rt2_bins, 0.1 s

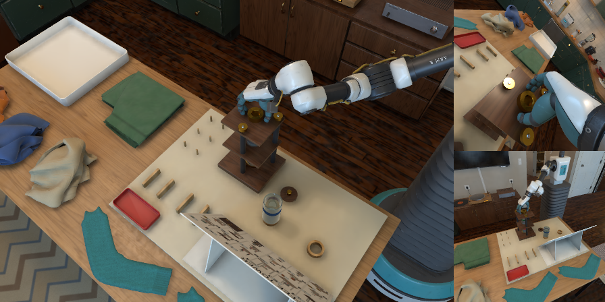R 460 -659 286, -2 -1 -100, 17 -99 1, 61, tips 16 9 124, 24 84 125, 6 84 126, -10 41 61, -22 40 54. Base. Camera 1088 -231 1199, -42 -37 -83, -62 78 -3

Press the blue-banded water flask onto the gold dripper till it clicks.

0 129 128 136 128 128 128 99 128 128 128 128 128 128 128 128 128 128 128 128 128 128 128 128 128 128
